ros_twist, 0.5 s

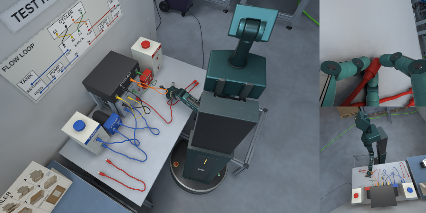R 337 310 838, 80 14 -59, 43 -81 40, 16, tips 0 -13 152, 18 10 152, -13 8 151. Base. Camera -508 115 2055, 47 18 -86, 25 -97 -6

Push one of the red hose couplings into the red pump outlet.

twist: {linear: {x: 0.000, y: 0.000, z: 0.000}, angular: {x: 0.00, y: 0.00, z: 0.00}}
gripper: {position: 0.001}
thumb: {thumb_x: 0.000, thumb_y: 0.000, thumb_z: 0.000}
index: {index_x: 0.000, index_y: 0.000, index_z: 0.002}
middle: {middle_x: 0.000, middle_y: 0.000, middle_z: 0.000}
cmd_vel: {linear: {x: 0.000, y: 0.000}, angular: {z: 0.000}}
